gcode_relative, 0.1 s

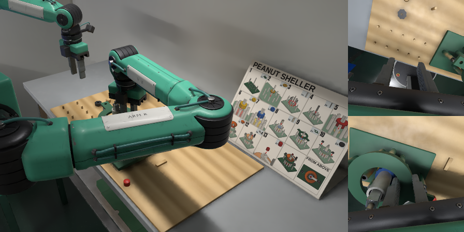R 503 -80 136, 0 0 -100, 29 -96 0, 24. L 515 211 201, 0 0 -100, 0 -100 0, 44. Camera -71 -777 723, 63 55 -54, 66 -75 1

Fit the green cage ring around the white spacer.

T1 G91 G1 X0.9 Y0.0 Z-0.9 A0.1 B-0.4 C1.1 S0.0
